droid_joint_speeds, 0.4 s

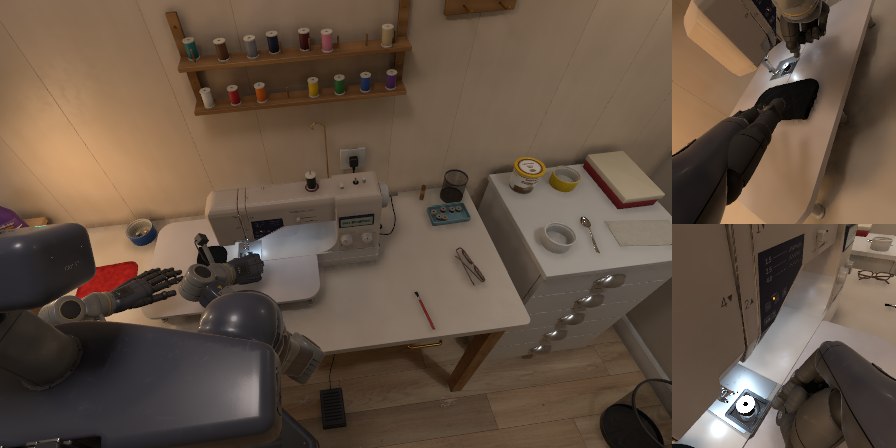R joints 24 19 -71 105 -33 -106 126, 472 -130 840, 56 11 -82, 20 -98 0, 0, tips 21 44 80, 17 48 124, 6 44 74, -10 40 66, -22 38 60. L joints 34 -11 -25 128 30 -86 -49, 363 124 842, 15 -7 -99, -70 70 -15, 29, tips 56 -104 74, 27 -144 97, 4 -153 101, -18 -145 98, -40 -123 85. Torso joints 544. Base. Camera -173 -343 1749, 64 -5 -77, -12 -99 -4

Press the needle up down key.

[0.00, 0.00, 0.00, -0.01, 0.00, 0.01, 0.01, 1.00, 0.000, 0.000, 0.000, 0.000, 0.000, 0.000, 0.000, 0.000, 0.000, 0.000, 0.000, 0.000, 0.000, 0.000, 0.000, 0.00, 0.00, 0.00, 0.00, 0.00, 0.00, 0.00, 0.70, 0.000, 0.000, 0.000, 0.000, 0.000, 0.000, 0.000, 0.000, 0.000, 0.000, 0.000, 0.000, 0.000, 0.000, 0.000, 0.000, 0.000, 0.000, 0.000]
